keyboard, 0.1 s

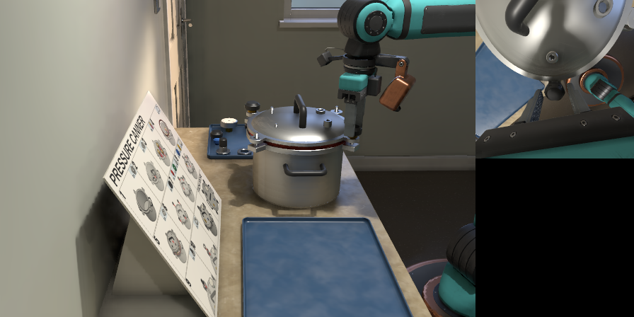R 248 389 1056, 0 100 0, 48 0 88, 47. Camera 1439, 0 40 92, 100 0 0

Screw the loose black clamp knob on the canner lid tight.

> w1 x46
